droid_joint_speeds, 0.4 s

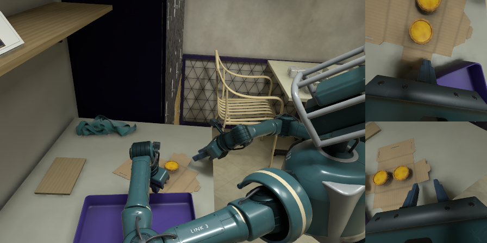R joints 76 10 -78 111 -144 88 69, 465 89 56, 66 29 -69, 41 -91 1, 38. L joints 67 79 -59 114 -81 81 -31, 413 319 38, 16 -31 -94, -90 -43 -1, 0. Torso joints 250. Base. Camera -232 721 735, 69 -53 -49, -59 -80 4

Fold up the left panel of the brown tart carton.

[-0.07, -0.07, -0.06, -0.30, -0.06, -0.25, -0.12, 0.65, -0.10, -0.05, -0.05, -0.06, -0.03, -0.10, -0.08, 0.99, 0.000, 0.000, 0.000, 0.000]
